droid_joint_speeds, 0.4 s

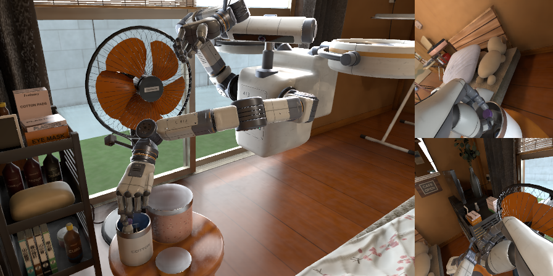R joints 146 16 -81 100 -94 103 -31, 389 32 779, 61 47 -64, 64 -77 4, 8, tips 15 35 124, 21 58 125, 4 58 125, -13 59 122, -27 61 109. L joints 100 12 -115 59 61 -78 103, 639 157 418, 17 11 -98, -65 -74 -20, 6, tips 16 -31 124, 16 -60 125, 7 -45 63, -10 -43 56, -22 -42 51. Torso joints 9. Camera 829 762 885, -53 -75 -39, -82 57 1

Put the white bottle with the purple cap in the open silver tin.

[0.00, 0.00, 0.00, 0.00, 0.00, 0.00, 0.00, 0.92, 0.000, 0.000, 0.000, 0.000, 0.000, 0.000, 0.000, 0.000, 0.000, 0.000, 0.000, 0.000, 0.000, 0.000, 0.000, -0.10, -0.02, -0.01, -0.03, -0.07, 0.05, 0.06, 1.00, 0.000, 0.000, 0.000, 0.000, 0.000, 0.000, 0.000, 0.000, 0.000, 0.000, 0.000, 0.000, 0.000, 0.000, 0.000, 0.000]
